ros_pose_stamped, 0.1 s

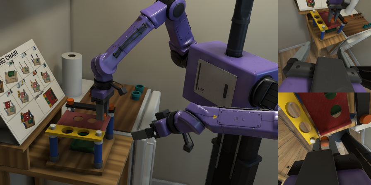R 502 -199 1076, -1 -1 -100, -83 -56 1, 28. L 474 46 1140, 20 -79 -57, -97 -24 0, 94. Base. Camera 1059 784 1735, -53 -72 -44, -82 56 7
right_pose: {position: {x: 0.5019, y: -0.1989, z: 1.0765}, orientation: {x: 0.884, y: -0.467, z: 0.000, w: 0.007}}
right_gripper: {position: 0.0285}
left_pose: {position: {x: 0.4740, y: 0.0458, z: 1.1396}, orientation: {x: 0.699, y: -0.546, z: 0.363, w: 0.284}}
left_gripper: {position: 0.0940}
base: {forward: 0.0000, left: 0.0000, turn_left: 0.000}

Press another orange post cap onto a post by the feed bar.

right_pose: {position: {x: 0.5342, y: -0.1606, z: 1.0763}, orientation: {x: 0.884, y: -0.467, z: 0.001, w: 0.002}}
right_gripper: {position: 0.0000}
left_pose: {position: {x: 0.4740, y: 0.0455, z: 1.1394}, orientation: {x: 0.699, y: -0.547, z: 0.363, w: 0.284}}
base: {forward: 0.0000, left: 0.0001, turn_left: 0.000}
